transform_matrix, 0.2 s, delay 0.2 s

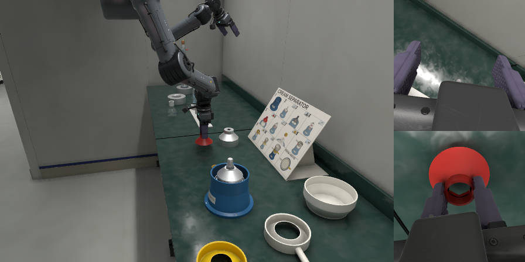R 303 -99 75, 0 0 -100, -1 -100 0, 36. L 574 334 501, 61 25 -75, 40 -92 2, 94. Base. Camera 18 -1290 642, 19 89 -41, 98 -21 -2
right matrix: 1.000 -0.010 0.001 0.303 -0.010 -1.000 -0.003 -0.099 0.001 0.003 -1.000 0.075; gripper: 0.036
left matrix: 0.687 0.396 0.609 0.574 0.309 -0.918 0.249 0.334 0.658 0.017 -0.753 0.501; gripper: 0.094
base: 0.000 0.000 0.000

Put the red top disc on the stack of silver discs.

right matrix: 0.999 0.033 0.002 0.301 0.033 -0.999 -0.005 -0.149 0.002 0.005 -1.000 0.115; gripper: 0.032
left matrix: 0.687 0.397 0.609 0.574 0.309 -0.918 0.249 0.334 0.658 0.017 -0.753 0.501
